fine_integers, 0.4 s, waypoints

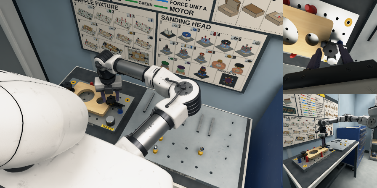R 673 192 102, 0 0 -100, 49 -87 0, 48. Base. Camera 97 -208 887, 62 27 -74, 39 -92 0
67276,19190,10235,30383,7981,31,4839,0,0,0

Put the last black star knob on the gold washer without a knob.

67298,19152,10296,23977,20304,46,4838,4,2,-1
